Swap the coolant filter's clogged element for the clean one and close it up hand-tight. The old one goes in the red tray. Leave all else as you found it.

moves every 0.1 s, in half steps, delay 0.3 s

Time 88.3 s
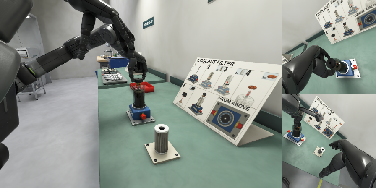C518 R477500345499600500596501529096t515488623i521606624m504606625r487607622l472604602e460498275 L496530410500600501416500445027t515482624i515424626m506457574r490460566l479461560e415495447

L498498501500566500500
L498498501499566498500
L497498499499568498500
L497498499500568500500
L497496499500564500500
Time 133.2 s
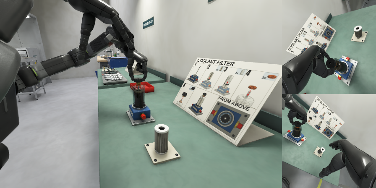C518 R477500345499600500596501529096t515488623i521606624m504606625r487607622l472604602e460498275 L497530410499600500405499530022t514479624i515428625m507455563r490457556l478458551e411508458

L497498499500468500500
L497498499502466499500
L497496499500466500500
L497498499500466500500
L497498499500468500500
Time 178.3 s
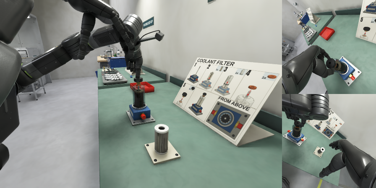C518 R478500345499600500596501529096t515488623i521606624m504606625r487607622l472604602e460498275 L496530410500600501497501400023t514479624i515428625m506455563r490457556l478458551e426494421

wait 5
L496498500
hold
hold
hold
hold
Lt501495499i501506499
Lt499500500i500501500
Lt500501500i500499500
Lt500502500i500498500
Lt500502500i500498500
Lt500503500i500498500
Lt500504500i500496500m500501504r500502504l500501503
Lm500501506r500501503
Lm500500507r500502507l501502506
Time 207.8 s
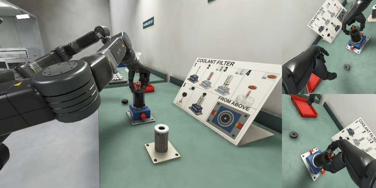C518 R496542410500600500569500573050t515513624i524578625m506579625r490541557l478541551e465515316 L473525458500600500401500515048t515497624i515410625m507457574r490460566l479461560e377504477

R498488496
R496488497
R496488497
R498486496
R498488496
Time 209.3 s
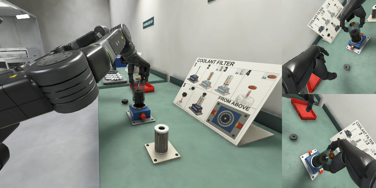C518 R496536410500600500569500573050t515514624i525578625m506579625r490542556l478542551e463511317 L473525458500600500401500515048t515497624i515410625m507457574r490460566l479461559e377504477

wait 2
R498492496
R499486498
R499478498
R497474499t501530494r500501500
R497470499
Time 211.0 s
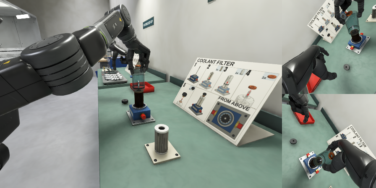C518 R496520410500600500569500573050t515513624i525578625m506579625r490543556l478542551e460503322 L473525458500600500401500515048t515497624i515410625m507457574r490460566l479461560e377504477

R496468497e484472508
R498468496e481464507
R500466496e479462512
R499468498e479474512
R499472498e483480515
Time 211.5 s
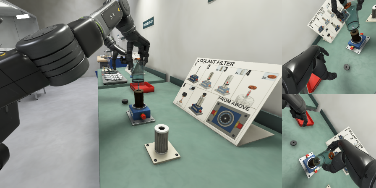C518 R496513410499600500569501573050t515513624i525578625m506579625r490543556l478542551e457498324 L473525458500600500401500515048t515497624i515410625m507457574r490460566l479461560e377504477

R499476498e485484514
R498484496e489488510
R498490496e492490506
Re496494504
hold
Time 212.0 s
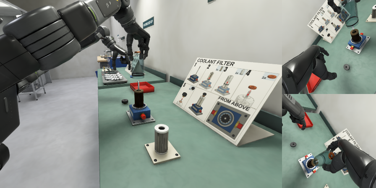C518 R496506410500600500569501573050t515513624i525578625m506579625r490543556l478542551e453491326 L473525458500600500401500515048t515497624i515410625m507457574r490460566l479461560e377504477

hold
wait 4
Rt503530494i497484498 Lt500501500i500499500m500500501
Lt500504500i502495500m499499512
Lt500509500i505490500m498489532
Lt500513499i506488499m499461547
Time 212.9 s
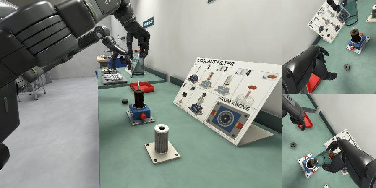C518 R496505410500600500569500573050t515513624i525578625m506579625r490543556l478542551e452490326 L473525458500600500401500515048t515497624i515410625m507457574r490460566l479461559e377504477

Lt500512499i506492500m500440539
Li504494499m501454520
Lm501473502
Lm501489499
Li501500500
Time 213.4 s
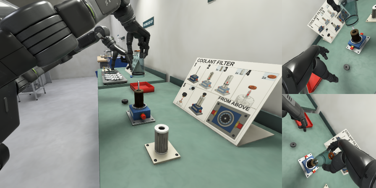C518 R496505410500600500569500573050t515513624i523578626m506578625r490543556l478542551e452490326 L473525458500600500401500515091t515511623i522397625m505412626r490460566l479461560e377504477

hold
Lt500498501i500502501m500501500
R497498490 Lm500501500
R498498483 Lt500497501i500501500
R501498470500504500500 Li500502500m500502500
R504496458500506500500 Lt500493502i500503501m500505500r500500499l500500499
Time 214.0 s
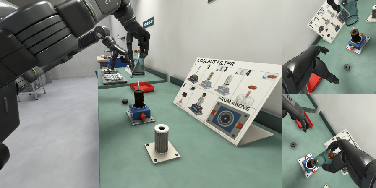C518 R496505410500600500569500573050t515513624i523578626m506578625r490543556l478542551e452490326 L473525458500600500401500515096t515512623i524395624m506394625r490460566l479461559e377504477

R507494447500506500500e513494454 Lt500499500i500498499m500501500r500499500l500501500
R509492442500506500500e511492450 Lt500494501i500499499m500502500r500500499l500500499
R508492440500508500500t501531493i498485497m501485496 Lt500499500i500498499m500502500r500500501l500500501
R507494438500508500500 Li500496499m500502500
R507496438500508500500 Lt500495501i501497499m500504500r500500499l500500499
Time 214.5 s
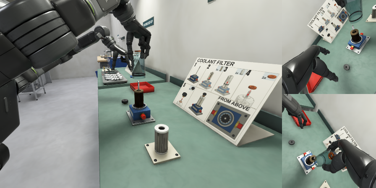C518 R497505403500600500571500571050t515513624i523578626m506578625r490543556l478542551e455490317 L473525458500600500401500515092t515506625i523401626m506398625r490460566l479461559e377504477

R509496437500508500500 Lt500499500r500499500l501500500
R509498437498508501500 Lt500498499i500501499m500504500r500499500
R511498437498510501500 Lt500500499i500502499m500503500r500500501l500500501
R509496437500510500500 Lt500498499i500503499m500503500
R507494438500508500500e498498452 Lt500498500i500504500m500503500
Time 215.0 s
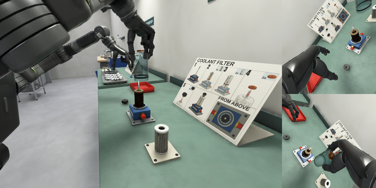C518 R500505388500600500575500566050t515513624i523578626m506578625r490543556l478542551e458489303 L473525458500600500401500515086t515502625i524400626m506402625r490460565l479461559e377504477

R508496440500508500500 Li500501500m500501500
R508498440500508500500 Lt500493501i500504501m500504500r500500499l501500499
R510500439500508500500 Lt500497500i500503500m500503500l501500500
R511500437498506501500 Li500502500m500501500
R513500436498506501500 L501496493t500494500i500503500m500503500r500500498l500500499
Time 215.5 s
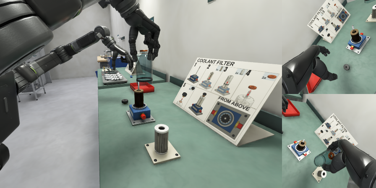C518 R503504373500600500580500560050t514513624i523578626m506578625r490543556l478542551e458490291 L473525458500600500401500515080t515501624i524405625m506406625r490460566l478461560e377504477

R515500435500506500500 L505494487t500501500i500499500m500501500r500500501l499500500
R514500437500506500500e492504457 L510494475t500495500i500503500m500504500r500500499l500500499
R512502438500506500500 L515496468t500503500i500501500m500499500r500500501l500500501
R508500440500506500500 L520496459
R510500439500508500500 L521496452
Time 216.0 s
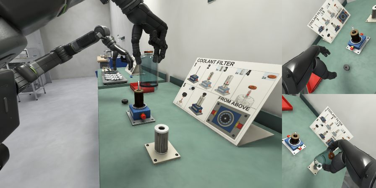C518 R506505358500600499584501555050t514513624i523578626m506578625r490543556l478542551e458492279 L473524457500600499401500515070t515494625i523408626m506410625r490460565l479461559e378504477

R510502439500506500500 L522494449
R510502439500506500500 L520492450
R510504439500506500500 L519492453
R510504439500506500500 L520494454e524484481
R510506439500506500500 L522498454
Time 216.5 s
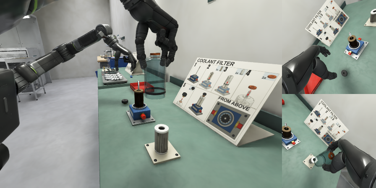C518 R509506343500600499587501550050t514513624i523578626m506578625r490543556l478542551e456494269 L478524447500600500401500515073t515497625i523409626m506409625r490460566l478461560e384501474

R510504439500508500500 L523498453
R508502440e487506469 L524498450
R507500441500506500500 L524496450
R507500443500506500500 L522494449
R509502442500508500500 L521496452
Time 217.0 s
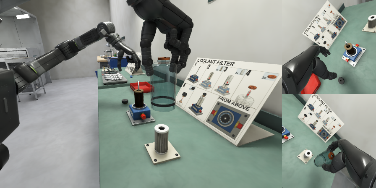C518 R512508328500600500589500545050t514513624i523578626m506578625r490543556l478542551e453498259 L484523436500600500401500515073t515497625i523409626m506409625r490460566l478461560e391498469

R510502444500508500500 L522498454
R510502444500506500500t503531493i499485497m500485496 L523498455
R510502444499506498500 L522496454e529484468
R511500441499506498500 L519494453e529486468
R509500442500506500500 L516498456e526492471
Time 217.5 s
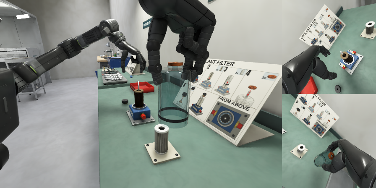C518 R515509313499600500592501539050t514513624i523578626m506578625r490543556l478542551e450501251 L490523423500600500401500515073t515497625i523409626m506409625r490460566l478461560e399495463

R509502442500506500500 L514506462t500502500i500499500m500501500e524500477
R510504444498506501500 L512518474t500499500i501500500e519502484
R512502443498506501500 L506526481t500494500i500503500m500504500r500500499l501500499
R509500446500506500500 L500536491t500501500i500499500m500501500r500500501l501500500
R507498452499506498500 L496540497t500496500i500502500m500503500r500500499l500500499
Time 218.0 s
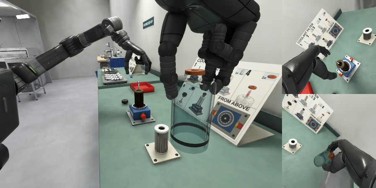C518 R518510298500600500594500535050t515513624i524577626m507578625r490543556l478542551e446504245 L496523412500600500401500515073t515497625i523409626m506409625r490460566l478461560e405493456

R506496462499506498500 L496534502t500501500m501500500r500500501l500500501
R502496472 L496524506t500496500i500502500m500502500r500500499l500500499
R499496485 L496512504t500491500i499504500m500504500r500500498l500499498
Lt500501500i500500499m500499500r500500501l501500500
Lr500500501l500500501
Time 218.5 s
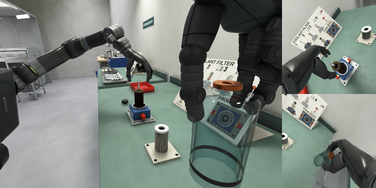C518 R521511285500600499595500530050t515513624i524577626m507578625r490543556l478542551e444506242 L497532409500600500401500515068t515494625i524411626m506412625r490460566l479461559e407496456

L498498501i500498500
hold
hold
hold
R496496504 L497498504
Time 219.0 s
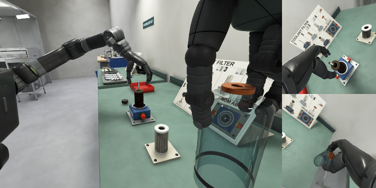C518 R522511283500600499596500529050t515513624i524577626m507578625r490543556l478542551e443506241 L497534409500600500401500515068t515494625i524411625m506412625r490460566l479461560e407497457

R495494507 L496498504
hold
hold
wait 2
L498504501
Rt504531493 L499510503i500501500m500501500
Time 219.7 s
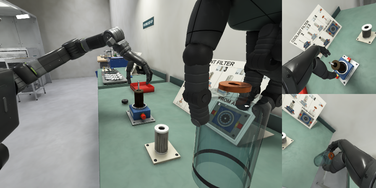C518 R521511284500600499596500529050t515513624i524577626m507578625r490543556l478542551e444506241 L497534410500600500401500515069t515495625i523411625m506411625r490460566l478461560e407497457

L499520503t500499500m500502500
L499526503t500494500i500504500m500504500r500500498l501500498
L498530501t500498500i500502500m500501500r500499500l501500500
L498528501t500498500i500502500m500502500r500500499
L496526500m500501500r500500501l500500501e503506501
Re498494501 L496524500t500498500i500502500m500502500
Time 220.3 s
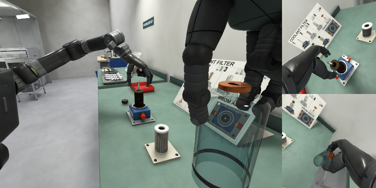C518 R521511284500600499596500529050t517513624i524578626m507578625r490543556l478542551e444506241 L497538410500600500401500515066t515494625i523413625m506413625r490460566l479461559e407498458

L496520500t500500499i500501500m500501500
L496516502t500499500i500501500m500502500
Rt501531493 L496514502t500494500i500504500m500505500r500500498l500500498
L499508503t500498500i500501500m500501500r499500500l501500500
L498504501t500493500i500503500m500503500r500500499l500500499
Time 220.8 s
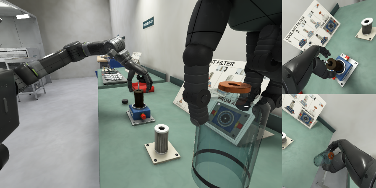C518 R521511284500600499596500529050t517513624i524578626m507578625r490543556l478542551e443505241 L497544410500600500401500515060t515491625i523415625m506416625r490460566l479461560e407500458

Lt500502500i500499500m500498500r500500501l500500501
hold
hold
hold
hold
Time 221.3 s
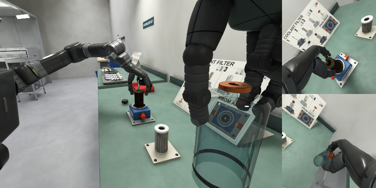C518 R521511284500600499596500529050t516513624i524578626m507578625r490543556l478542551e443505241 L497547410500600500401500515053t515486625i523418625m506419625r490460565l479461559e407501459

hold
Lt500496500i500505500m500505500
L497496504
Lt500496500m500505500
Lt500496500i500505500m500505500
Lt500496500i500505500m500505500
Rt500530493 Lt500496500i500505500m500505500
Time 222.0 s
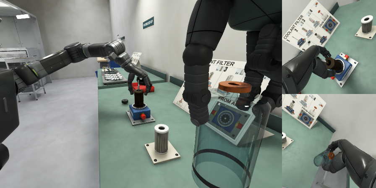C518 R521511284500600499596500529050t516513624i524578626m507578625r490543556l478542551e443505241 L497547410500600500401500515050t515486625i523421625m506421625r490460566l479461559e407501459

Lt500496500i500505500m500505500
Lt500495500i500505500m500505500
Lt499500500i500505500m500502500
Lt500493499i500503499m500503499
Lt501483496i499506498m500507497r500500498l500500498
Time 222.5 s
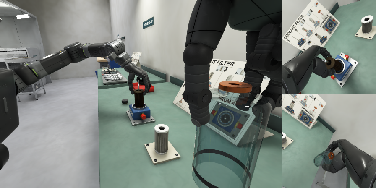C518 R521511284500600499596500529050t515513624i524577625m507578625r490543556l478542551e443505241 L497547410500600500401500515040t515482625i523427626m506428626r490460566l479461559e407501459

Lt502473493i499510497m500511496r500500497l501500497
Rt503531494 Lt502473493i499512497m499512496
Lt502473493i499514497m499514496r500500497l501499497
Lt502474493r500500497
Ll500500498
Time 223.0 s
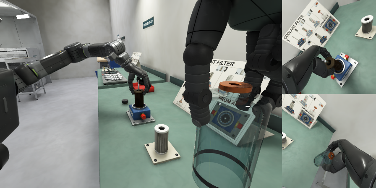C518 R521511284500600499596500529050t514513624i524577625m507578625r490543556l478542551e443505241 L497547410500600500401500515036t515480624i524429625m507428625r490460564l479461557e407501459

Lr500500497l500500498
hold
Lr500499497l500499498
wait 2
Lr500499499l500499498
L496496502
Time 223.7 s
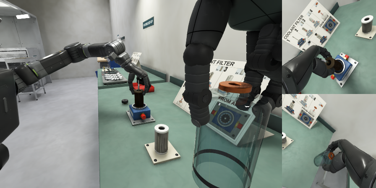C518 R521511284500600499596500529050t515513625i524577625m507578625r490543556l478542551e443505241 L497547410500600500401500515036t515480624i524429625m506429625r490460558l479460553e407501459

L496494502
L496492502r499499499
L496490502
L498488501
Rt504531493 L498488501
L498490501
